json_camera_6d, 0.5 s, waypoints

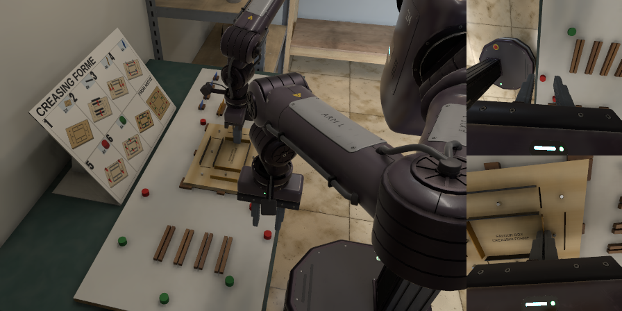R 12 -49 1071, 0 74 68, 22 -66 72, 1. L 66 128 741, 0 73 68, -98 -15 16, 32. Base. Camera 733, 0 -73 -68
{"right": {"position": [0.012, -0.049, 1.071], "rotation": [-0.975, -0.147, 0.168, 0.223, -0.660, 0.718], "gripper": 0.001}, "left": {"position": [0.066, 0.128, 0.741], "rotation": [-0.220, 0.662, -0.716, -0.975, -0.147, 0.164], "gripper": 0.032}, "base": [0.000, 0.000, 0.000]}

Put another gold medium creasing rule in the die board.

{"right": {"position": [0.012, -0.050, 1.072], "rotation": [-0.975, -0.148, 0.167, 0.224, -0.666, 0.712], "gripper": 0.016}, "left": {"position": [0.066, 0.128, 0.741], "rotation": [-0.220, 0.662, -0.716, -0.975, -0.147, 0.165], "gripper": 0.032}, "base": [0.000, 0.000, 0.000]}
